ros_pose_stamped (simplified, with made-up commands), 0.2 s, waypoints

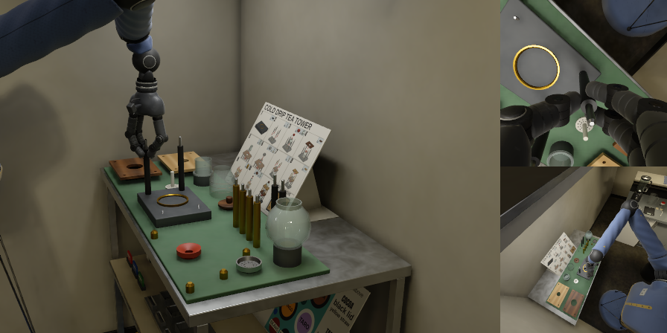R 591 9 179, -3 4 -100, -74 68 5, 2, tips 0 -13 176, 15 12 177, -15 12 177. Base. Camera 482 -1605 643, 24 92 -31, 97 -25 1
pose: {position: {x: 0.5906, y: 0.0088, z: 0.1789}, orientation: {x: 0.402, y: -0.915, z: -0.022, w: 0.008}}
gripper: {position: 0.0024}
thumb: {thumb_x: 0.0000, thumb_y: -0.0129, thumb_z: 0.1757}
index: {index_x: 0.0152, index_y: 0.0116, index_z: 0.1768}
middle: {middle_x: -0.0152, middle_y: 0.0124, middle_z: 0.1772}
base: {forward: 0.0000, left: 0.0000, turn_left: 0.000}

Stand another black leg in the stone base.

pose: {position: {x: 0.5888, y: 0.0091, z: 0.1798}, orientation: {x: 0.325, y: -0.945, z: -0.024, w: 0.006}}
gripper: {position: 0.0000}
thumb: {thumb_x: 0.0000, thumb_y: -0.0012, thumb_z: 0.1700}
index: {index_x: 0.0152, index_y: 0.0039, index_z: 0.1735}
middle: {middle_x: -0.0152, middle_y: 0.0035, middle_z: 0.1736}
